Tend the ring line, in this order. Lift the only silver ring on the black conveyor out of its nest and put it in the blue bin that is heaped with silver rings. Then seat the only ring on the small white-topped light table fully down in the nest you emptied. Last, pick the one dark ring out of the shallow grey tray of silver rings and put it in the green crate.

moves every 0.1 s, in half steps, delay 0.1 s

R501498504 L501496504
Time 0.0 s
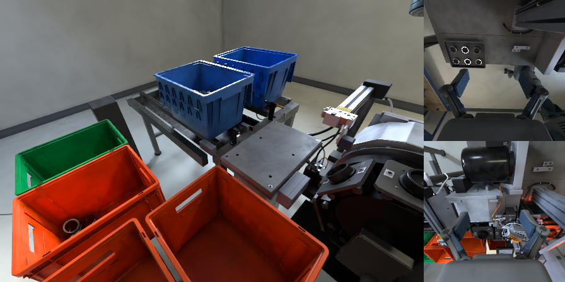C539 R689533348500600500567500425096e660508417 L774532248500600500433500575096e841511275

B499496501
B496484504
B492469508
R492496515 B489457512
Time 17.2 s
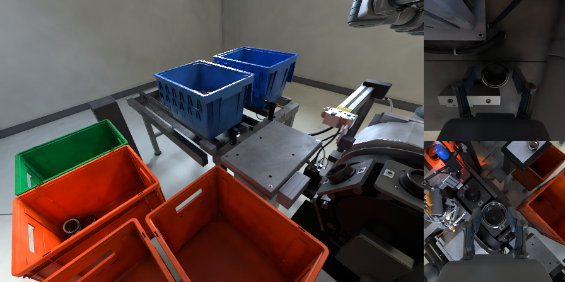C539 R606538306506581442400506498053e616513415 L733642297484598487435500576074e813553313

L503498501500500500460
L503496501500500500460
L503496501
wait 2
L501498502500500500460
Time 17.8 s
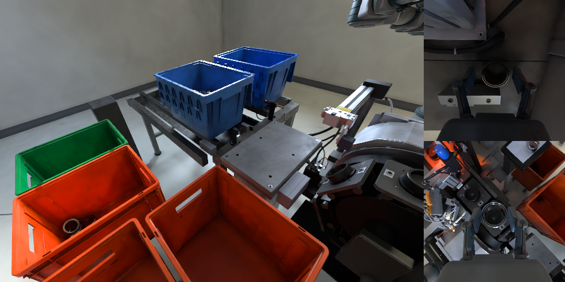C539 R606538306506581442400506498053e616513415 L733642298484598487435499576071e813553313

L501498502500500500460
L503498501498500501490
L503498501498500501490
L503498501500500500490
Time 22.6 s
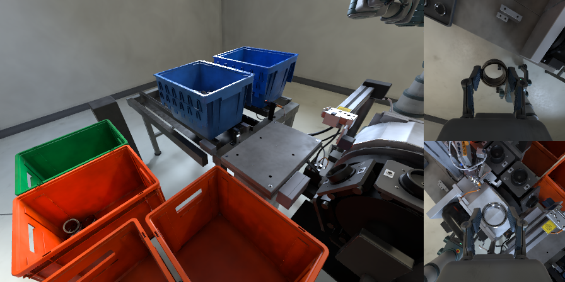C539 R637538357508581442400506495053e643513464 L792558337491598481410500543053e870517372

B467501502
B477501501
B489500501
B496497500
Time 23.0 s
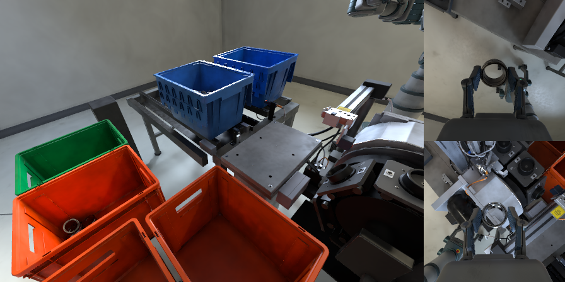C539 R644538368508581442400506495053e650513477 L799558349491598481409500542053e878517387

B497491500
B493484501
B489476502
B486469502
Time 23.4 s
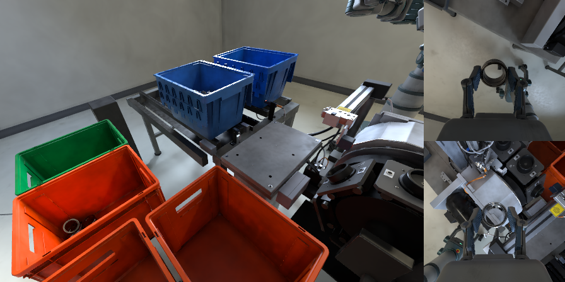C539 R642538371508582443400506495053e648513480 L797559352490598482409499542053e876517390

B483462502
L493494504499500498500 B479456502
L497494505 B477451502
B475447502
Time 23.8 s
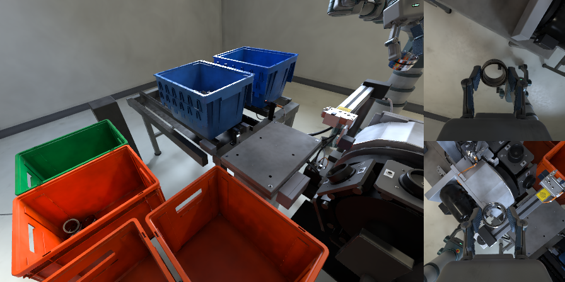C539 R629538386508581442400506494053e636513494 L784559368491598481409500542053e864517404

B473444503
B471441503
B471438503
B471437503
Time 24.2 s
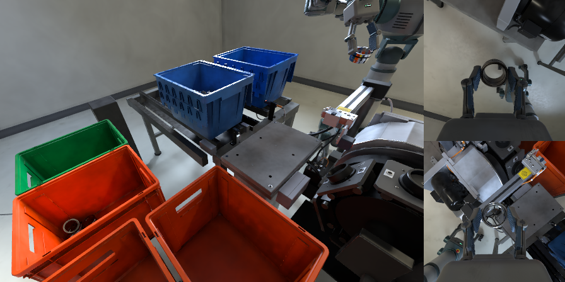C539 R612538406509581442400506493053e619513513 L768558390491598481409500541053e848517426

B470437503
B470439503
B472441503
B473443503
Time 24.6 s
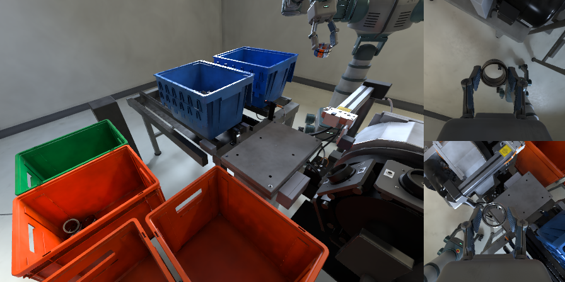C539 R593538429509581442400506492053e599513535 L749558413492598481408500540053e830517451

B475447503
B477451502
B480456502
B482463502
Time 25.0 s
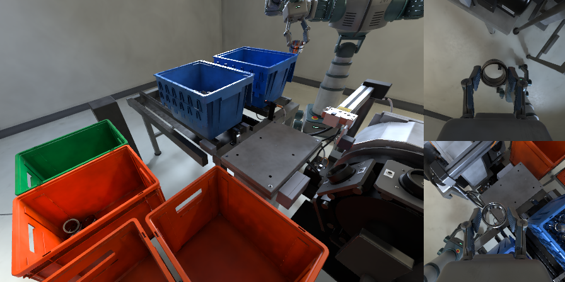C539 R578538447510581442401506492053e582513554 L733558433492598481408500539053e814517471

B485470501
B489477501
B493484501
B496491500
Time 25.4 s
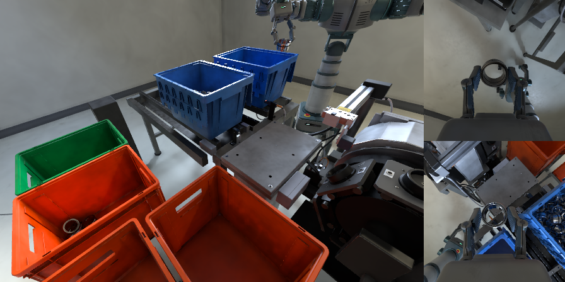C539 R569538457510581442401506491053e572513564 L725558443492598480408500539053e804517484

B500494500
B504487501
B508473502
B511459503
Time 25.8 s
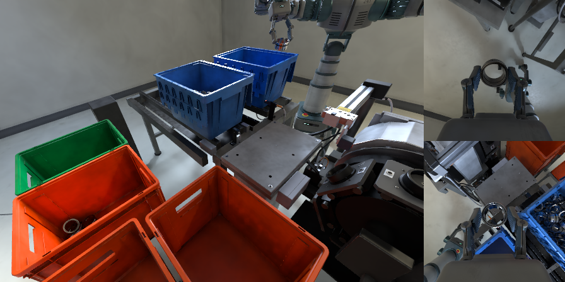C539 R567537457509581443401505491053e569513566 L723559443491598481408499539053e800517486

B514450504
B516445504
B516445504
B515450504
